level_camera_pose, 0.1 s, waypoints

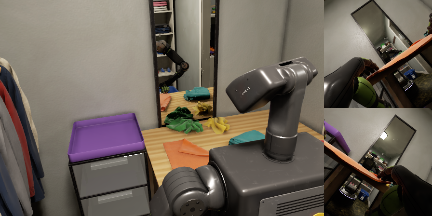R 274 808 915, -33 52 79, -20 -85 48, 84, tips 15 -2 124, 21 97 125, 4 97 125, -12 97 121, -28 97 106. L 51 807 858, -3 53 85, 2 85 -53, 84, tips 15 3 125, 21 -96 125, 4 -96 125, -13 -97 122, -28 -97 106. Base. Camera 1580, -2 40 92, 100 6 0
R568702479467552579480415548084t500500500i500500500m500500500r500500500l500500500 L513702464497553585502585447084t500500500i500500500m500500500r500500500l500500500 B500500500

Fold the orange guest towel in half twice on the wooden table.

R568702479468554578480416550082i500499500m500498500r500499500l500501500 L513702465497553585502585447084i500501500m500501501
